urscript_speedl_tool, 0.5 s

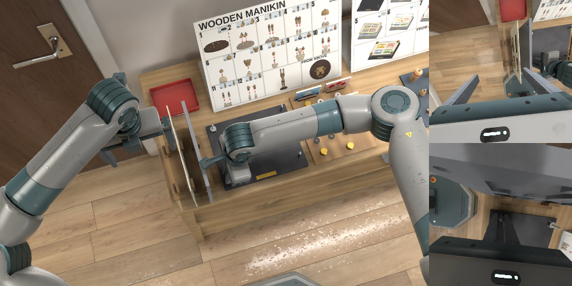R -19 1200 348, -13 99 -4, -28 0 96, 17. L -212 934 329, 0 100 0, 96 0 28, 128. Base. Camera 1233, -5 94 35, 100 5 0

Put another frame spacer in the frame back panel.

speedl(in_tool([0.000, 0.000, 0.004, 0.00, 0.00, 0.00]), a=5) # right
rq_move(192) # right
speedl(in_tool([0.000, 0.000, 0.000, 0.00, 0.00, 0.00]), a=5) # left
rq_move(0) # left
set_base([0.000, 0.000, 0.000])
